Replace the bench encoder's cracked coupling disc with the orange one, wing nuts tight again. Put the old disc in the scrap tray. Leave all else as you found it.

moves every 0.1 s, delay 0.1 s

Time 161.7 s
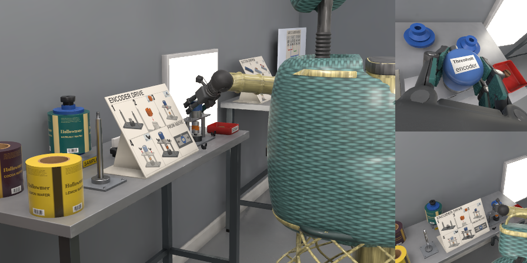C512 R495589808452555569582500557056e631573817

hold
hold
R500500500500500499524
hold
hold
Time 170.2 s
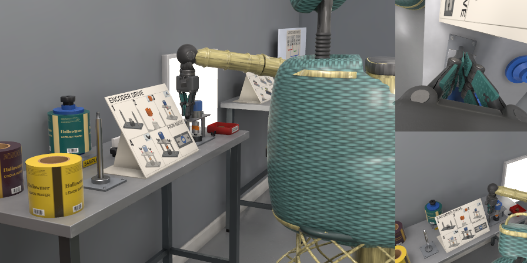C512 R489591790500600500427500569003e603552821

R500499499499542500500e499502500
R500499499500530500516
R500499499500518500500
R500499499
hold
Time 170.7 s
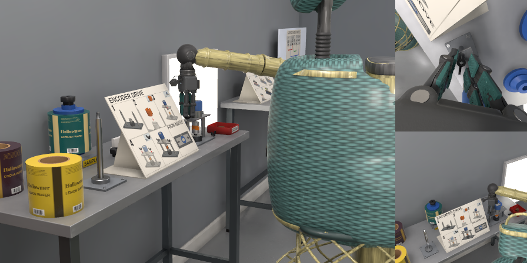C512 R489591790500600500460500592022e603552821

R500499500500499500503
R500494500500484500500
R500487499500464500500
R500487498500452500500
R500493498500449501500
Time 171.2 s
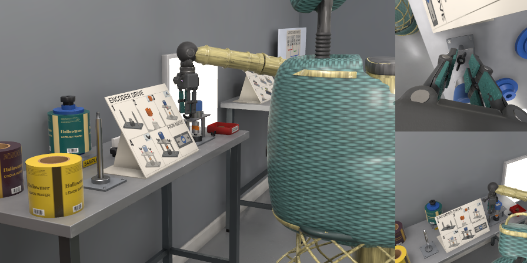C512 R489587790500600500424500565025e603551821

R500498499500448501500
R500500500501448500500
R500500500501449500500
R500499499500449500500
R500499499500449500500e500505501
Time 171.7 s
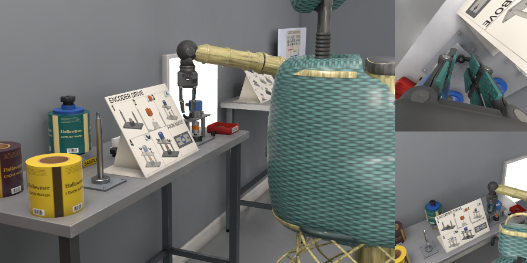C512 R489586790500600500404500473025e603551821

R500499499500448501500
R500500499500448500500
R500499499501449500500
R500499499501449501500
R500500499500450501500
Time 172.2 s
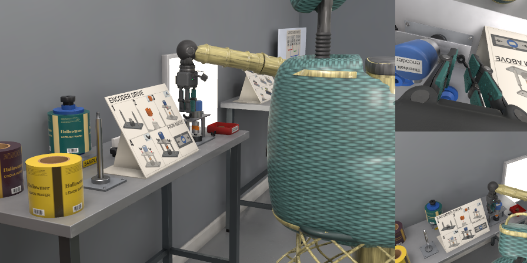C512 R489586790500600500468500405025e603552821

R500501499500459500500
R500502499500471500500
R500507499500485500500
R501512499500495500475
R500510500
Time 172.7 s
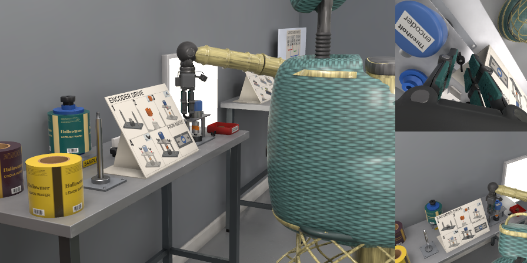C512 R489589790500600499514499401024e603553821

hold
hold
hold
hold
R500500499500522500500
R500500499500544500500
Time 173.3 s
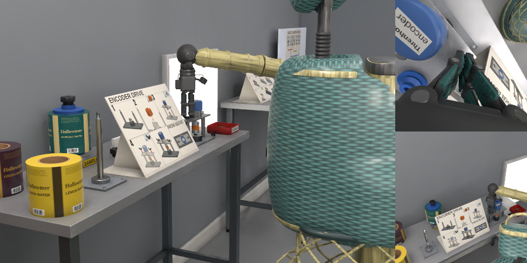C512 R489591790500600499510499401003e603553821

R500500499500551499500
R500500500500551499500
R500500500500551499500
R500500500500552499500
R500500500499552499500
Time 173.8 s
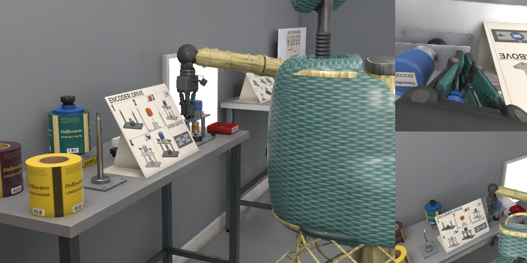C512 R489591790500600501418500443003e603553821

R500500500499551499500e500504501
R500500500499551499500
R500500500499552500500
R501500500499552500500
R501500500499552500500
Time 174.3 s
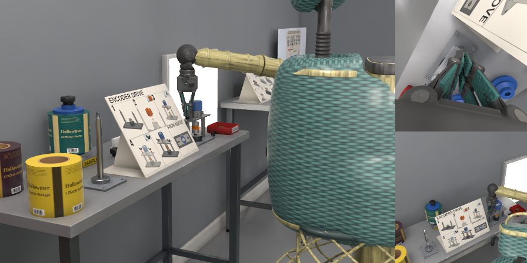C512 R489591790500600501403500526003e603553821

R501500500499551500500
R501500500499548500500
R501500500499537500500
R501500500499525500516
R501500500499512500500
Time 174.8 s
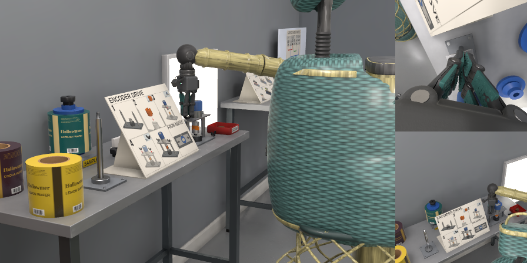C512 R489591790501600500457500590011e603553821

hold
hold
R500497498500494501503
R500491499501474501500
R500486499501456500500
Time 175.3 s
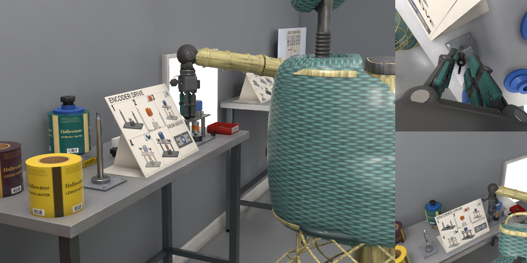C512 R489589790500600500445500583025e603552821

R499489499500450500500
R499495499500449500500
R500499499500448501500
R500499499500449501500
R500499499501449500500
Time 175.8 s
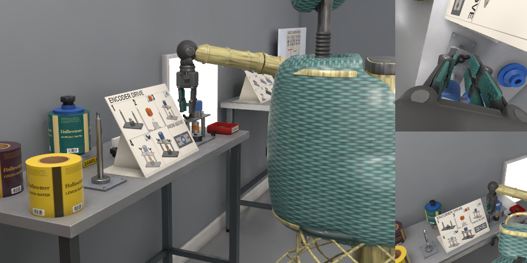C512 R489587790500600499401500511025e603552821

R500499499501448500500e497502500
R500500499500448500500
R500500500500449501500
R500500499500449501500
R501500499501449500500
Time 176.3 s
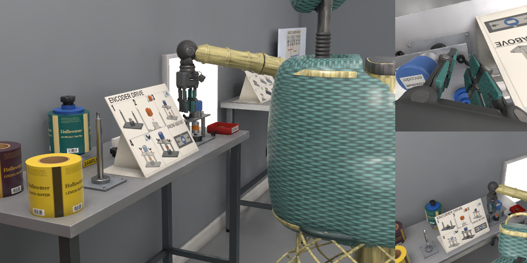C512 R489587790500600499442499418025e603552821

R500499499501449500500
R500500499500454500500
R500501499500465500500
R500504499500478501500
R500510499500490501500
